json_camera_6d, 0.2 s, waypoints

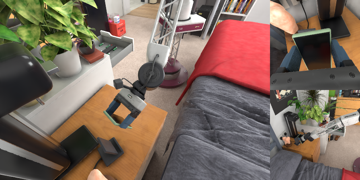R -63 98 432, -64 77 -6, -68 -53 51, 70. Camera 527, -2 -68 -74
{"arm": {"position": [-0.063, 0.098, 0.432], "rotation": [-0.354, -0.366, -0.861, -0.685, -0.525, 0.505], "gripper": 0.070}}

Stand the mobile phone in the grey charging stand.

{"arm": {"position": [-0.075, 0.117, 0.409], "rotation": [-0.298, -0.444, -0.845, -0.652, -0.551, 0.520], "gripper": 0.060}}
